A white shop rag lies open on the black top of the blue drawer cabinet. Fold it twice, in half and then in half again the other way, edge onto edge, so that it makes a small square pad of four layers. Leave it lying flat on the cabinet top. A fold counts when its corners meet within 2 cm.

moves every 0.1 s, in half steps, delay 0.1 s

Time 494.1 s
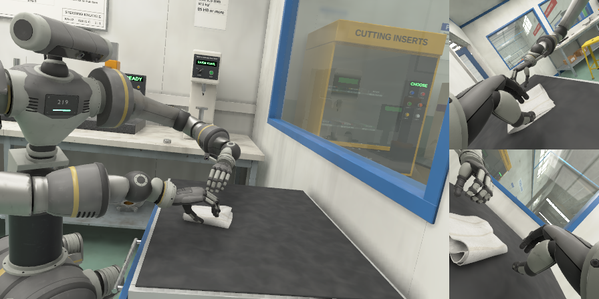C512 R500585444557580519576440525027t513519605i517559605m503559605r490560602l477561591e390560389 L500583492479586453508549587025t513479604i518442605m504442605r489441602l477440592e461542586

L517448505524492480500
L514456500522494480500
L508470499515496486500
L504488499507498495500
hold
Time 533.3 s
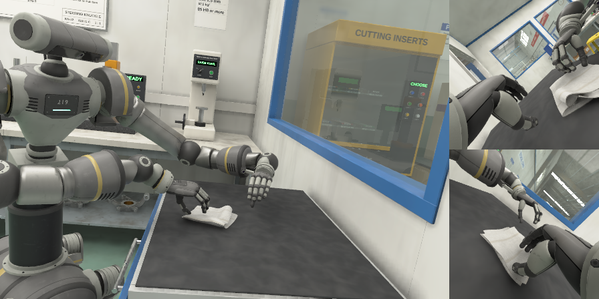C512 R491589463540590517590458512031t512518604i518561605m503561605r489561602l476563592e398560396 L531582473484579441521561576044t513489604i518432605m504432605r490432602l477431592e476568548

L446516517e465514551
L447516511
L454512506
L468508498
L479506490
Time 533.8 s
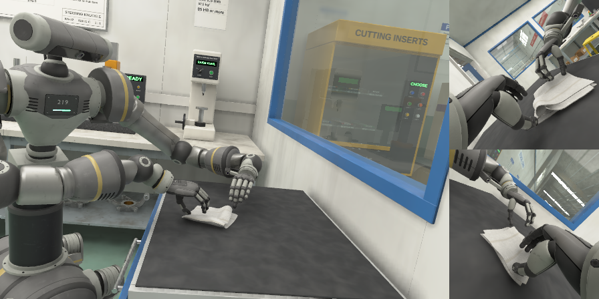C512 R491589463540590517590458512031t512518604i518561605m503561605r489561602l476563592e398560395 L518586477484579441521561576044t513489604i518432605m504432605r490432602l477431592e467571560

L488504486
L494502487
L497500491
L499500494
L503500494
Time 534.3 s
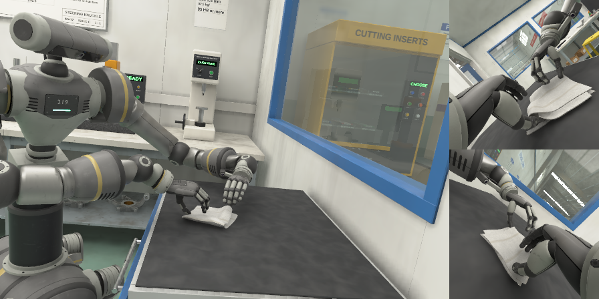C512 R491589463540590517590458512031t512518604i518561605m503561605r489561602l476563592e398560396 L515587474484579441521561576044t513489604i518432605m504432605r490432602l477431592e466573560

L507500495
L509500497
L511500498
L511500498
L511502498
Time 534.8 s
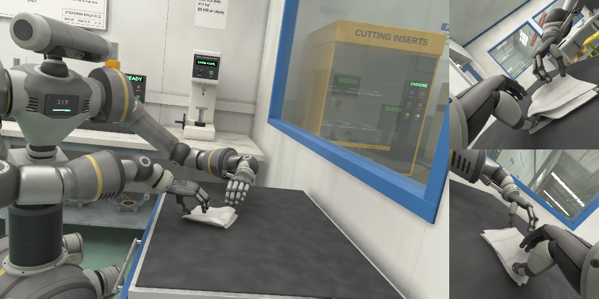C512 R491589463540590517590458512031t512518604i518561605m503561605r489561602l476563592e398560396 L516587473484579441521561576044t513489604i518432605m504432605r490432602l477431592e467573558

L509502497
L506500499
L506500503
L507500507
L508498510
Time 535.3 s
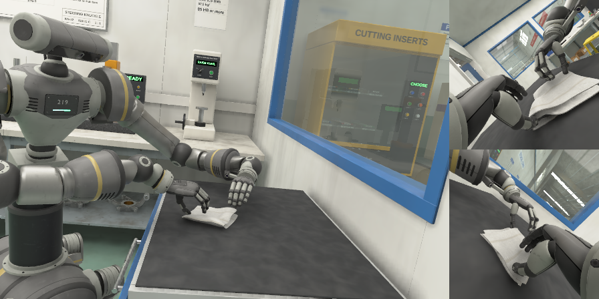C512 R491589463540590517590458512031t512518604i518561605m503561605r489561602l476563592e398560396 L518587473484579441521561576044t513489604i518432605m504432605r490432602l477431592e468573557

L508496512
L512496514
L518494515
L529488509
L538486503
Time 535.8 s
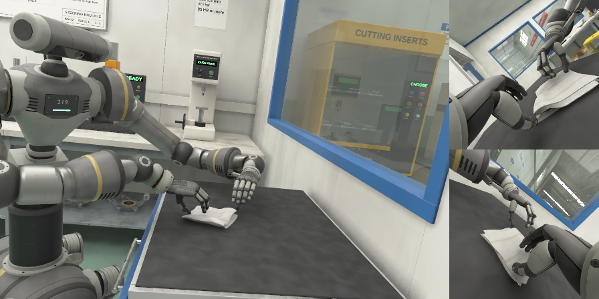C512 R491589463540590517590458512031t512518604i518561605m503561605r489561602l476563592e398560396 L522586476484579441521561576044t513489604i518432605m504432605r490432602l477431592e469571557

L540484493
L538484482
L528486481
L515490484
L506494491500500500500
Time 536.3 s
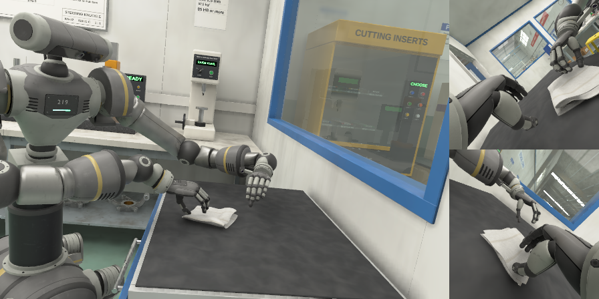C512 R491589463540590517590458512031t512518604i518561605m503561605r489561602l476563592e398560396 L531582474484579441521561576044t513489604i518432605m504432605r490432602l477431592e476568548

hold
hold
hold
R500496500 L502500502
R500490500502500498500 L504498503
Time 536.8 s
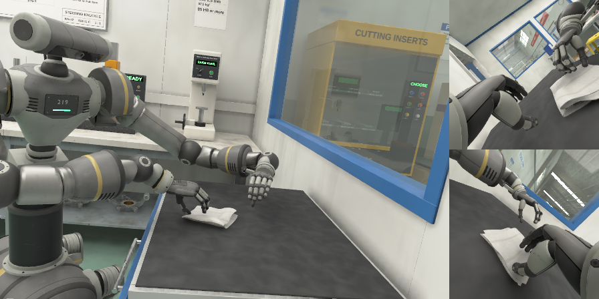C512 R491589463540590517590458512031t512518604i518561605m503561605r489561602l476563592e398560396 L532581473484579441521561576044t513489604i518432605m504432605r490432602l477431592e477568547

R500486500 L504496503
R498486500 L501494504
R500480500 L503490507
R500476500t500498500i500502500m500502500r500502500l500502500 L503486509
R501468496t500496500i500505500m500504500r500504500l500505500 L504480511
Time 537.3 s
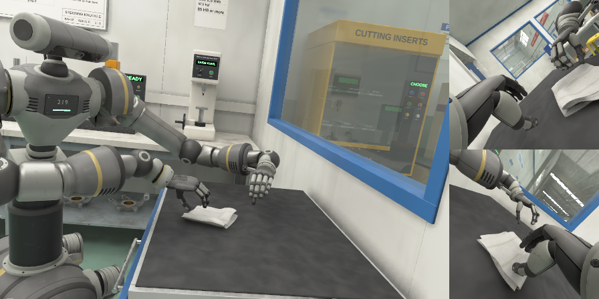C512 R491585463540590517590458511031t512518604i518561605m503561605r489561602l476563592e398558395 L533579474484579441521561576044t513489604i518432605m504432605r490432602l477431592e477567547

R500458490t500498500i500502500m500501500r500502500l500502499 L503474515e506484513
R493452481t500496500i500504500m501503500r500504500l500504499 L503468517e505482515
R487450471t500498500i500501500m501501500r500501500l500501500 L503466519e503484515
R482450462t500495500i500504500m500505500r500505500l500505500 L502462521
R481452456t500493500i500507500m500507500r500507500l501505500 L504464521
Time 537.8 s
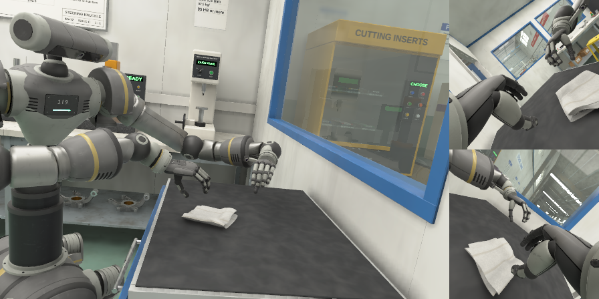C512 R489573458540590517590458512040t512513604i518565605m504565605r489566602l476568592e398550390 L534571478484579441521561576044t513489604i518432605m504432605r490432602l477431592e478563550

R481462456l501504500 L505468517
R481472460 L502474513
R485482471l500501500 L500482510
R489490482l500502500 L501490506
R495496491
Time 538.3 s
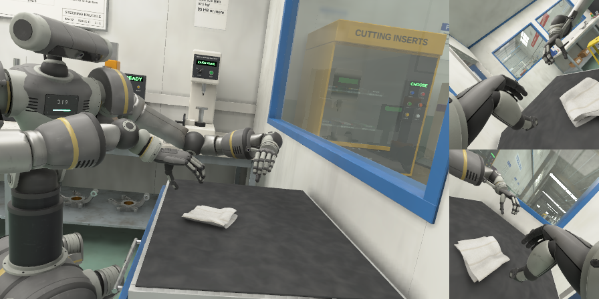C512 R484564448540590517590457511053t512507604i518572605m503572605r489572602l477573592e390542381 L534564482484579441521561576044t513489604i518432605m504432605r490432602l477431592e479559553

L500500500
hold
hold
hold
L500500500
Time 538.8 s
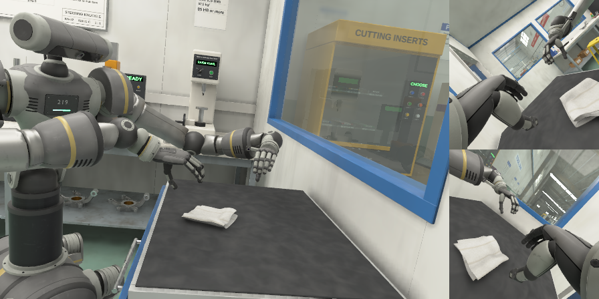C512 R484564447540590517590458512053t512507604i518572605m503572605r489572602l477574592e390542381 L534564482484579441521561576044t513489604i518432605m504432605r490432602l477431592e479559553

hold
hold
hold
hold
hold
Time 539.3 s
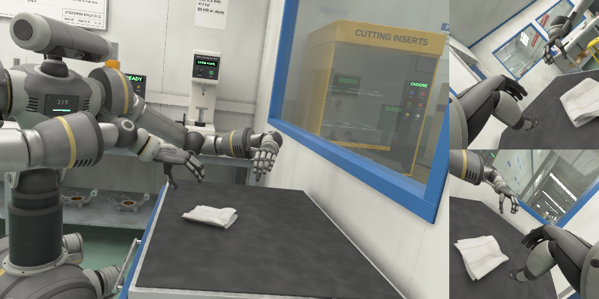C512 R484564447540590517590458512053t512507604i518572605m503572605r489572602l477574592e390542381 L534564482484579441521561576044t513489604i518432605m504432605r490432602l477431592e479559553

done
